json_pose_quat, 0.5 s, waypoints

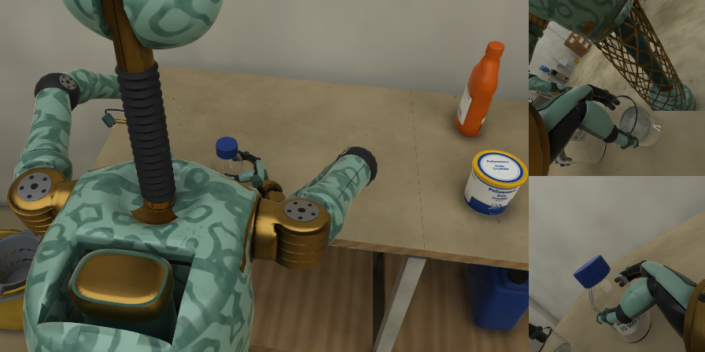R 452 -3 83, 25 95 -17, 97 -26 0, 61, tips 11 4 105, 16 77 105, 3 78 105. L 390 130 84, 0 1 -100, 73 69 0, 62, tips 12 -3 106, 19 -77 105, 5 -77 105. Camera -389 -198 892, 71 10 -70, 15 -99 2
{"right": {"position": [0.452, -0.003, 0.083], "rotation": [0.394, -0.607, -0.465, -0.510], "gripper": 0.061, "thumb": [0.011, 0.004, 0.105], "index": [0.016, 0.077, 0.105], "middle": [0.003, 0.078, 0.105]}, "left": {"position": [0.390, 0.130, 0.084], "rotation": [0.001, -0.396, -0.918, -0.003], "gripper": 0.062, "thumb": [0.012, -0.003, 0.106], "index": [0.019, -0.077, 0.105], "middle": [0.005, -0.077, 0.105]}}

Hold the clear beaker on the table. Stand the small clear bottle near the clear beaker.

{"right": {"position": [0.452, -0.004, 0.071], "rotation": [0.392, -0.609, -0.466, -0.508], "gripper": 0.047, "thumb": [0.017, 0.056, 0.087], "index": [0.017, 0.043, 0.099], "middle": [0.004, 0.058, 0.102]}, "left": {"position": [0.389, 0.129, 0.084], "rotation": [0.001, -0.395, -0.919, -0.003], "gripper": 0.047, "thumb": [0.015, -0.050, 0.096], "index": [0.017, -0.049, 0.102], "middle": [0.006, -0.053, 0.100]}}
